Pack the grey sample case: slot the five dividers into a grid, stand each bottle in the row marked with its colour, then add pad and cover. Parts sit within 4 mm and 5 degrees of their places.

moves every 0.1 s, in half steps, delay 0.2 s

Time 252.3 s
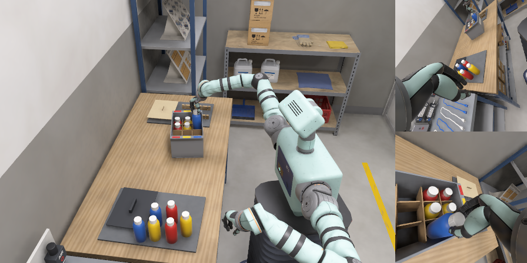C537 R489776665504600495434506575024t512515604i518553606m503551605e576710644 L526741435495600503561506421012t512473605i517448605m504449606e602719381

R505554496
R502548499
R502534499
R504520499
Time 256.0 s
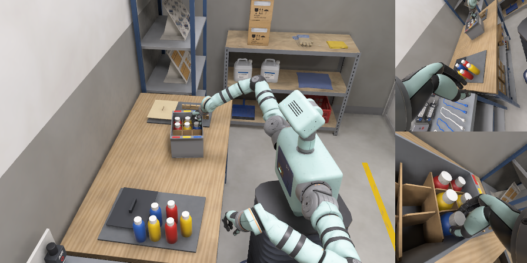C537 R490790664500600498434501575033t513516604i518562606m504562606e573713644 L526741435495600503561506421012t512473605i517448605m504449606e602719381

R498420480501498502500t500495501i500506500m500506500
R495430458501494502500
R490456428500492500500
R486482406498490501500
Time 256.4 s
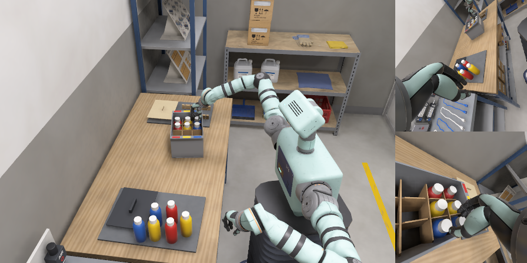C537 R490776661499600499433501574040t512513605i518566606m504566606e577709643 L526741435495600503561506421012t512473605i517448605m504449606e602719381

R484496394499488503500
R483498392499488503500
R484498394499488503500
R486498393499486503500
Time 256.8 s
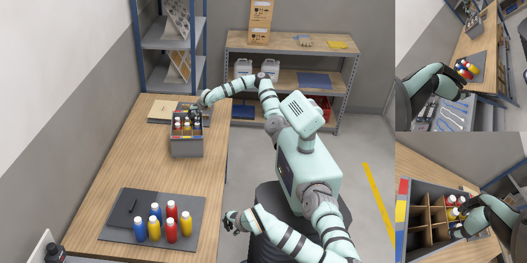C537 R486772637498600499427500568043t512512605i518568606m504568606e574710643 L526741434495600503561506421012t512473605i517448605m504449606e602719381

R486498393499486503500
R484498394498488501500
R484498394498488501500
R484498394499488503500e435522478
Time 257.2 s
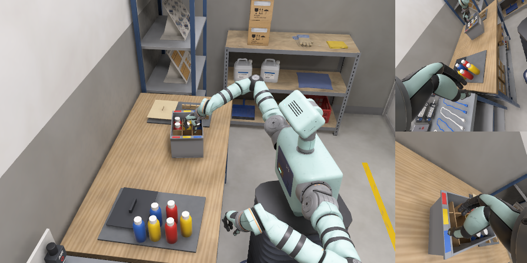C537 R482772614497600498420499560043t512512605i518568606m504568606e563716642 L526741434495600503561506421012t512473605i517448605m504449606e602719381

R484498394499488503500
R484496394499488503500
R486496393499488503500
R486498393499488503500
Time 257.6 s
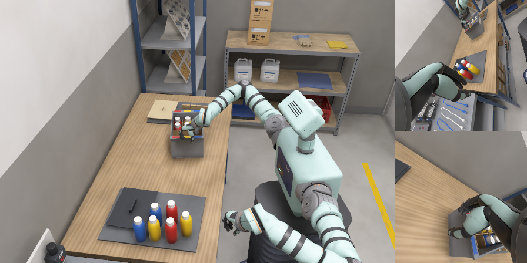C537 R478773593496600497416498554043t512512605i518568606m504568606e548721636 L526741434495600503561506421012t512473605i517448605m504449606e602719381

R487498395499488503500
R485498396499488503500
R484496394499486503500
R485498396499486503500
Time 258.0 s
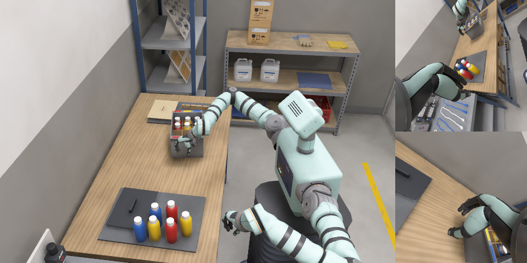C537 R474772570495600496411497546043t512512605i518568606m504568606e532725624 L526741434495600503561506421012t512473605i517448605m504449606e602719381

R487498395497488503500
R487496395497488505500
R487496395499488504500
R485498396499488503500
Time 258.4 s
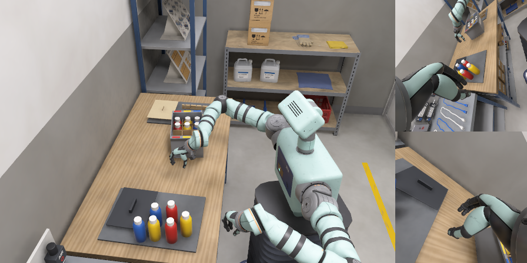C537 R470772543493600495407495536043t512512605i518568606m504568606e520728608 L526741434495600503561506421012t512473605i517448605m504449606e602719381

R485496396497488503500
R485500398497488503500
R486516408499488503500
R488534420499490504500
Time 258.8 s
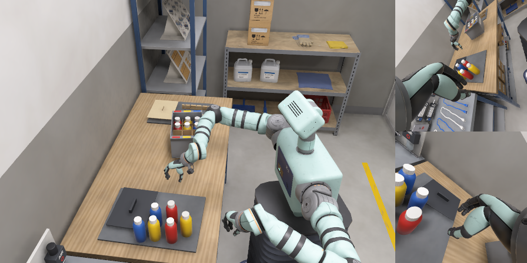C537 R466772523493600494405495529043t512512605i518568606m504568606e513730589 L526741434495600503561506421012t512473605i517448605m504449606e602719381

R494542452
R497540484497496503500
R500524500
R501506504
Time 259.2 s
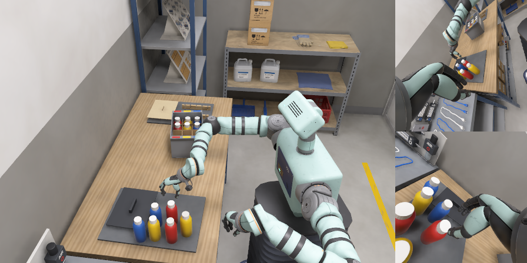C537 R464780508492599494403493524043t512512605i518568606m504568606e511736578 L526741434495600504561506421012t512473605i517448605m504449606e602719381

hold
hold
hold
hold
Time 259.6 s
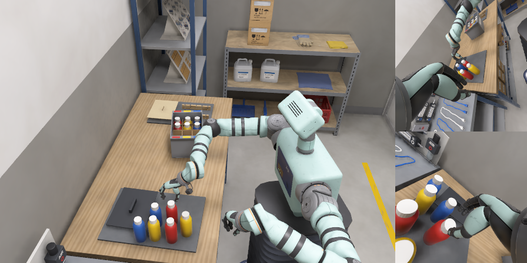C537 R464782508491599493403493523043t512512605i518568606m504568606e511737578 L526741434495600504561506421012t512473605i517448605m504449606e602719381

hold
R502498506
hold
R503496503
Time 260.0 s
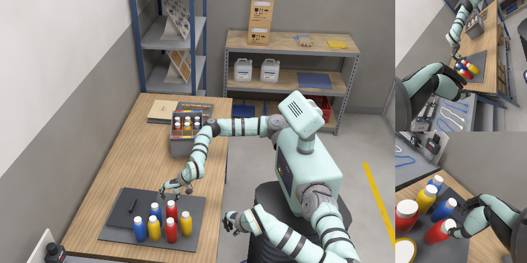C537 R464782508491599493403493523043t512512605i518568606m504568606e511737578 L526741434495600504561506421012t512473605i517448605m504449606e602719381

hold
hold
R501510504
R501522504
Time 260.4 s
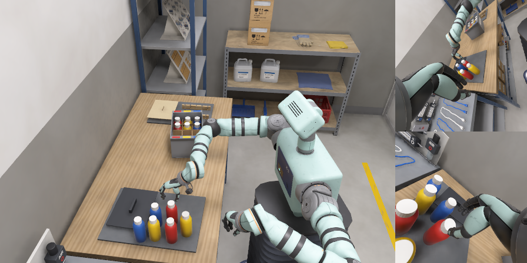C537 R464783508491599493403493523043t512512605i518568606m504568606e511737579 L526741434495600504561506421012t512473605i517448605m504449606e602719381

R503528501
R503530501
R503530503
R501524504
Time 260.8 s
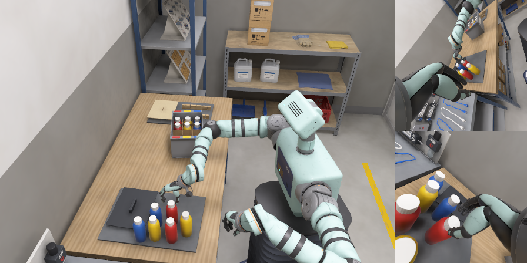C537 R464789508491599493403493523043t512512605i518568606m504568606e511741578 L526741434495600504561506421012t512473605i517448605m504449606e602719381

R501512504
hold
hold
Rt500505500i500497500m500497500
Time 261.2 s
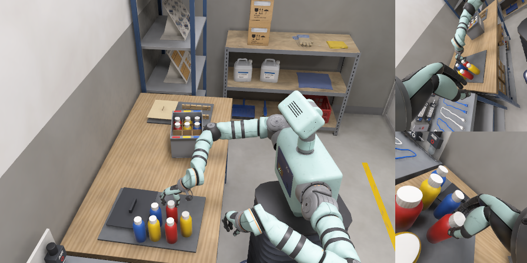C537 R464792508491599493403493523043t512512605i518568606m504568606e512743578 L526741434495600504561506421012t512473605i517448605m504449606e602719381

Rt500507500i500495500m500494500
Ri500494500
Rt500500499i500494500m500494500
Rt500498500i500494500m500494500
Rt500498500i500493500m500494500
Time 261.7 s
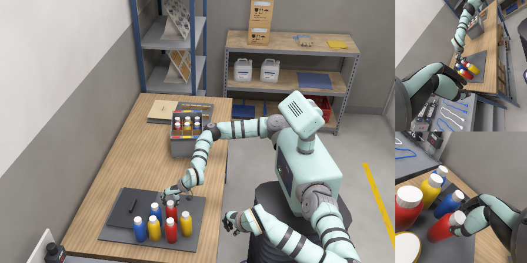C537 R464792508491599493403493523032t513517605i518562606m504562606e512743578 L526741434495600504561506421012t512473605i517448605m504449606e602719381

Ri500493500m500494500
Ri500493500m500494500
Ri500498500m500494500
Ri500499499m500494499
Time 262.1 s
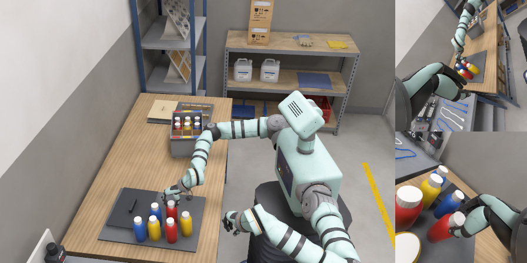C537 R463792508491599493403493523028t512513605i518554606m504554606e512743578 L526741434495600504561506421012t512473605i517448605m504449606e602719381

Rt501509499i499494498m500498499
Rt501515497i499490497m500498498
Rt501516497m500498498
Ri500490497m500496498
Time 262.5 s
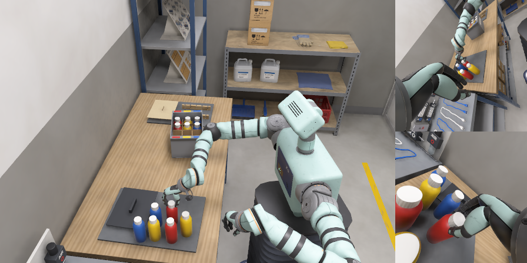C537 R463792508491599493403493523026t512514605i518553606m504552606e512743578 L526741434495600504561506421012t512473605i517448605m504449606e602719381

Rt501513498
hold
hold
R503478501
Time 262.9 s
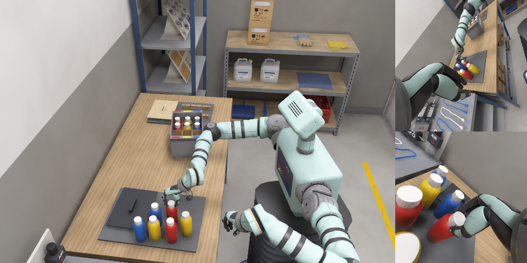C537 R464792508491599493403493523025t512515605i519553606m503553605e512743578 L526741434495600504561506421012t512473605i517448605m504449606e602719381

R503456501
R503432501t501515497i499489497
R503412503t501517497
R503396503t502518496i499488496m500495498e497438499
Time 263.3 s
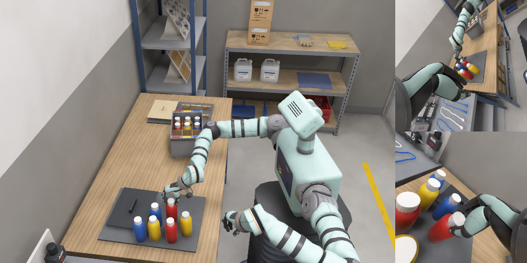C537 R464785508491599493403493523025t512515605i519553606m503552605e511739579 L525741434495600504561506421012t512473605i517448605m504449606e602719381

R502390506500502500500t502519496i498487496
R503388522500506500500
R503398543499512498500
R501422571497520499500
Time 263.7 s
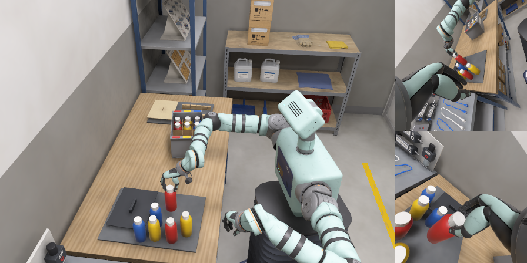C537 R464759511491599493404493526024t512515605i517553606m503552605e511725580 L526741434495600504561506421012t512473605i517448605m504449606e602719381

R502448596497526499500
R503472610497528497500
R502490615497530497500
R502496615497532499500
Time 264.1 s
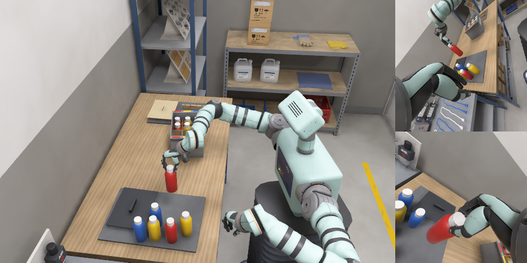C537 R464750531490599492410495544024t512515605i517553606m503552605e515716593 L526741434495600504561506421012t512473605i517448605m504449606e602719381

R502498615497532499500
R502498615497532497500
R504498614497532497500
R504498616497532499500
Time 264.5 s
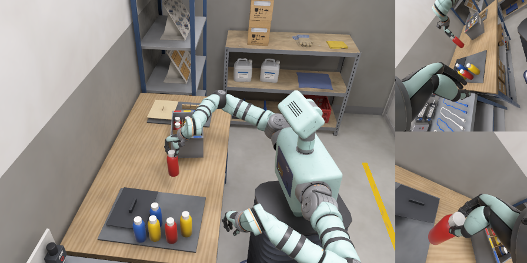C537 R464750553489599491421497561024t512515605i517553606m503552605e523713608 L525741434495600504561506421012t512473605i517448605m504449606e602719381

R502498616497532499500
R502496615497532497500
R504496614497532497500
R503498612499532498500
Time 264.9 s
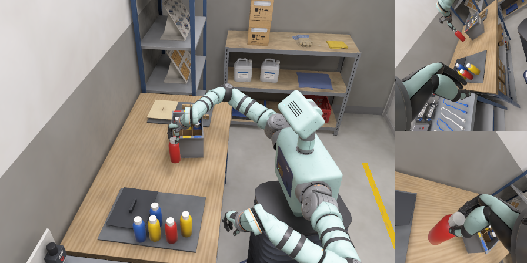C537 R464750581489599491440501580024t512515605i517553606m503552605e532712621 L526741434495600504561506421012t512473605i517448605m504449606e602719381

R503496610499532498500
R503496612497532499500
R503496612497532499500
R503496610497532499500
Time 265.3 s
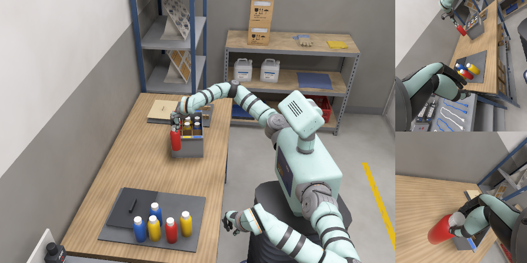C537 R464750605488599492462503592024t512515605i517553606m503552605e540712629 L525741434495600504561506421012t512473605i517448605m504449606e602719381

R503496610497530499500
R503496612497530499500
R504494610498530501500
R504494608498530501500
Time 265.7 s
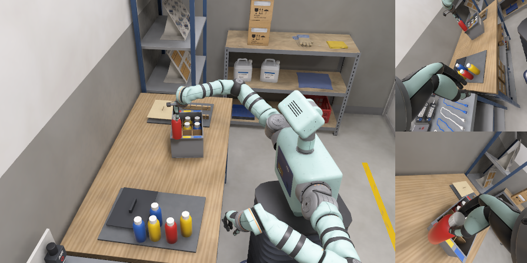C537 R464750627488599492481506598024t512515605i517553606m503552605e545713632 L526741435495600504561506421012t512473605i517448605m504449606e602719381

R502494602498530501500
R502496581498524501500
R502496554500516500500
R502494527
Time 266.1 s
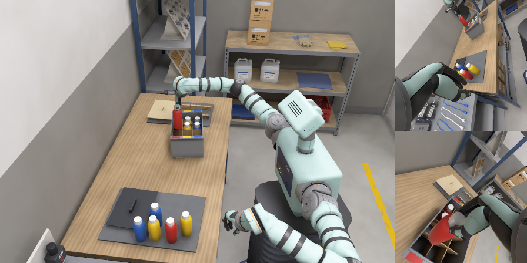C537 R465750650486599492504509600024t512515605i517553606m503552605e545714633 L525741435495600503561506421012t512473605i517448605m504449606e602719381

R504494505
hold
Rt501518496i500486495
hold
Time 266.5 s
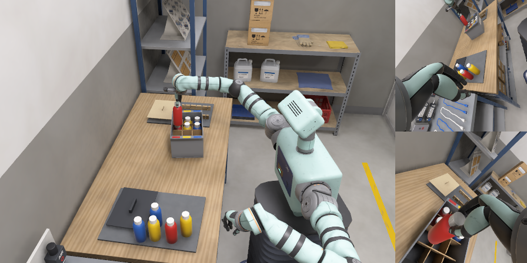C537 R465750652486599492506508599024t512515605i517553606m503552605e545714633 L525741435495600503561506421012t512473605i517448605m504449606e602719381

hold
R501494497
R501494496
hold
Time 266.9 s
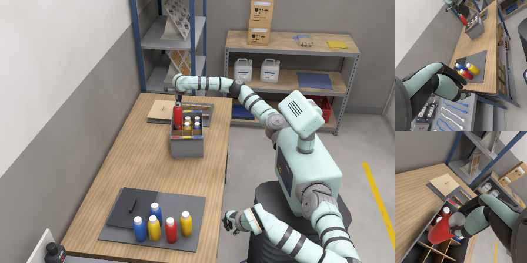C537 R465750652486599493506508600024t511515604i518553606m503552605e544714633 L525741435495600503561506421012t512473605i517448605m504449606e602719381

hold
hold
R507504496501502504500
R509516495502502506500
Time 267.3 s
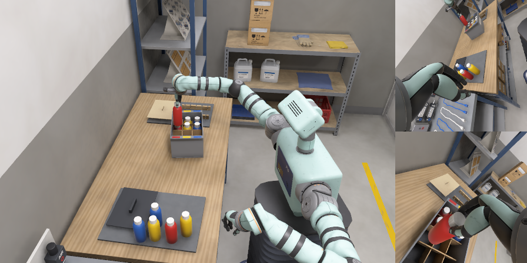C537 R465750652486599493506508600024t511515604i518553606m503552605e544714632 L525741435495600503561506421012t512473605i517448605m504449606e602719381

R508526498
R503534497501500502500
R497536497
R491532499
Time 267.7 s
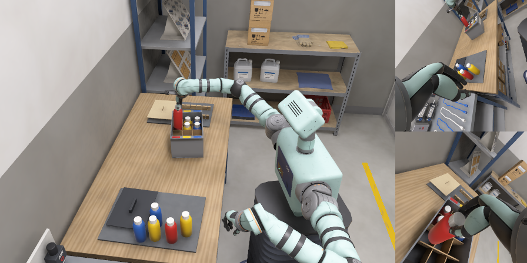C537 R465758651483598494506507600024t511515604i518553606m503552605e546716634 L526741435495600503561506421012t512473605i517448605m504449606e602719381

R491528499
R494522500
R498514501
R503510501
